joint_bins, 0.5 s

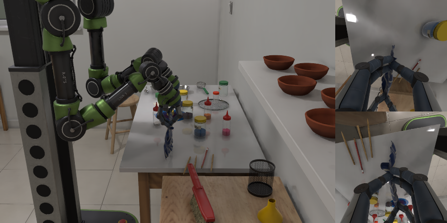R joints -25 -7 132 -9 -85 -153, 417 -62 164, -1 17 -99, -100 2 2, 0, tips 0 -5 143, 12 6 144, -12 6 145. L joints -27 -9 134 -17 -88 -149, 407 81 166, 1 -9 -100, 99 13 0, 0, tips 0 5 142, 12 -5 144, -12 -6 144. Torso joints 618. Base. Camera 507 -1347 728, -7 93 -37, 100 7 -1

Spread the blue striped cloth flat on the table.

133 144 133 133 110 123 0 128 128 128 128 128 128 128 128 128 133 143 133 130 110 121 0 128 128 128 128 128 128 128 128 128 128 128 128 128
